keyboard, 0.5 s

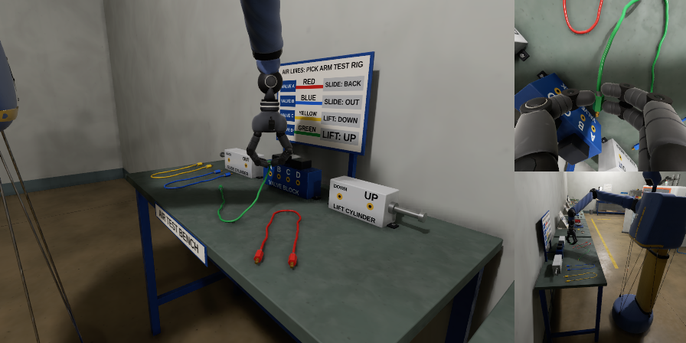R 38 218 916, -1 100 1, -100 -1 2, 9, tips 0 -19 159, 15 10 161, -15 14 160. Base. Camera 336, 0 25 97, 100 0 0

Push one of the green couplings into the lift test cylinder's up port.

> d73 s94 e18 x9
